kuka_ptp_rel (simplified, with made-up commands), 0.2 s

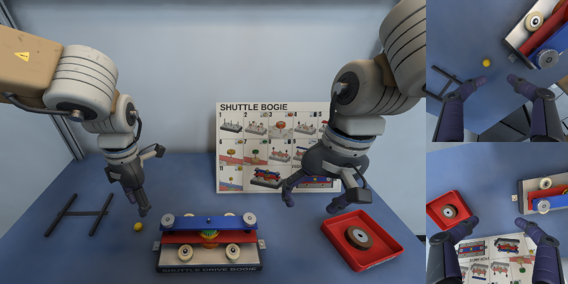R joints 139 26 -113 118 -69 36 102, 333 -197 193, 1 1 -100, 20 98 1, 60, tips 0 -38 146, 0 38 147. L joints 133 12 -129 105 -55 35 -137, 378 176 131, -4 4 -100, -71 -70 0, 32, tips 0 24 146, 0 -24 146. Torso joints 471. Base. Camera 112 -1 507, 81 -1 -59, -1 -100 0

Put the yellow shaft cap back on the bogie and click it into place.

R: PTP_REL {A1 1.98, A2 3.10, A3 -2.08, A4 1.11, A5 -0.96, A6 0.91, A7 -10.46}
R: GRIP(59.5)
L: PTP_REL {A1 -4.49, A2 2.02, A3 0.48, A4 -1.12, A5 -2.08, A6 -3.37, A7 4.75}
L: GRIP(32.0)
SET_torso({t1 0.9})
